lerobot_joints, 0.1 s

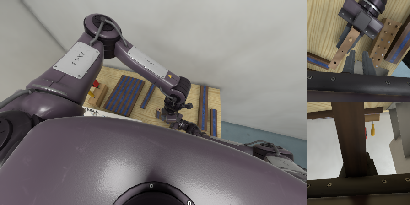R joints 29 37 -103 75 33 42 47, 354 8 110, 25 97 0, -97 25 0, 22. L joints 91 6 -114 110 -67 -7 -62, 315 -21 201, 0 0 -100, -96 -26 0, 15. Torso joints 821. Base. Camera 116 13 790, 42 11 -90, 25 -97 0
{"right_j1.pos": 29.4, "right_j2.pos": 37.0, "right_j3.pos": -103.3, "right_j4.pos": 74.8, "right_j5.pos": 33.3, "right_j6.pos": 42.2, "right_j7.pos": 46.5, "right_grip.pos": 20, "left_j1.pos": 90.7, "left_j2.pos": 5.9, "left_j3.pos": -113.8, "left_j4.pos": 109.8, "left_j5.pos": -67.2, "left_j6.pos": -7.5, "left_j7.pos": -62.4, "left_grip.pos": 14, "t1.pos": 820.7, "forward.pos": 0.0, "left.pos": 0.0, "turn_left.pos": 0.0}

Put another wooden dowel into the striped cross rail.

{"right_j1.pos": 29.4, "right_j2.pos": 36.9, "right_j3.pos": -103.2, "right_j4.pos": 74.6, "right_j5.pos": 33.3, "right_j6.pos": 42.4, "right_j7.pos": 46.7, "right_grip.pos": 0, "left_j1.pos": 88.5, "left_j2.pos": 7.9, "left_j3.pos": -118.2, "left_j4.pos": 116.5, "left_j5.pos": -64.7, "left_j6.pos": -13.7, "left_j7.pos": -65.4, "left_grip.pos": 18, "t1.pos": 821.2, "forward.pos": 0.0, "left.pos": 0.0, "turn_left.pos": 0.0}
